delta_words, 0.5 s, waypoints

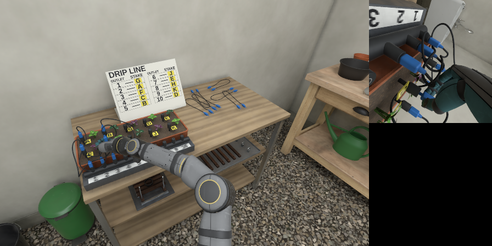R -326 571 588, -38 34 86, -91 0 -40, 7, tips 8 29 104, 14 48 105, 4 49 105. Base. Camera 1544, 0 63 78, 100 0 0

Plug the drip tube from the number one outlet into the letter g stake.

R down 10 away 1 tipaway 0 close 7t507522491i503484493m500493497 B500500500
